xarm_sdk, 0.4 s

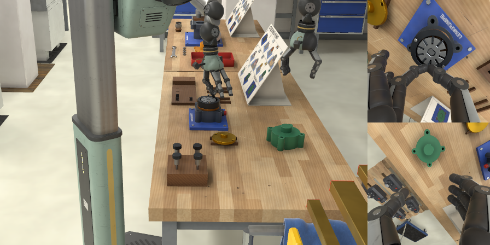R 550 -293 257, -4 1 -100, -56 83 3, 75, tips 0 -47 145, 23 45 146, 0 45 147, -23 45 147. L 375 -9 123, 1 -16 -99, -14 98 -16, 0, tips 0 6 143, 23 -78 145, 0 -7 146, -23 -77 146. Base. Camera -657 -1524 806, 47 78 -41, 86 -51 1
right.set_servo_cartesian([550.5, -292.9, 257.4, 178.4, -1.9, -146.1])
right.set_gripper_position(505)
right.move_thumb(0.0, -47.3, 144.5)
right.move_index(23.0, 45.3, 146.3)
right.move_middle(0.0, 45.3, 146.6)
right.move_ring(-23.0, 44.8, 146.8)
left.set_servo_cartesian([375.0, -8.7, 122.5, -170.9, -0.9, -172.2])
left.set_gripper_position(0)
left.move_thumb(0.0, 5.9, 143.5)
left.move_index(23.0, -78.0, 145.3)
left.move_middle(0.0, -7.5, 145.5)
left.move_ring(-23.0, -77.3, 145.5)
base.move(0.0, 0.0, 0.0)

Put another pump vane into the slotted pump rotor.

right.set_servo_cartesian([550.5, -292.8, 257.4, 178.4, -1.9, -146.1])
right.set_gripper_position(500)
right.move_thumb(0.0, -47.2, 144.5)
right.move_index(23.0, 46.0, 146.3)
right.move_middle(0.0, 45.7, 146.6)
right.move_ring(-23.0, 45.5, 146.6)
left.set_servo_cartesian([374.2, -8.7, 113.6, -170.9, -1.4, -172.1])
left.move_thumb(0.0, -22.1, 124.5)
left.move_index(23.0, -77.6, 145.5)
left.move_middle(0.0, 35.5, 111.5)
left.move_ring(-23.0, -77.2, 145.6)
base.move(0.1, 0.0, 0.0)
